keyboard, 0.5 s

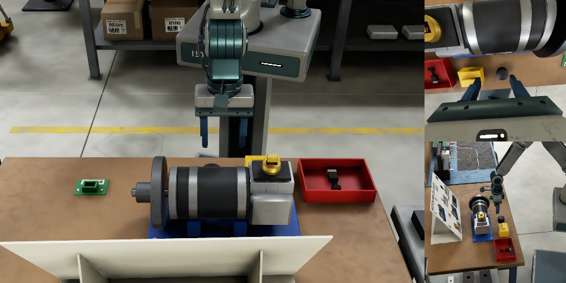R 25 608 823, 0 100 0, -100 0 0, 64. Camera 741, 0 60 80, 100 0 0

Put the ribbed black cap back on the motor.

> a18 f68 w24
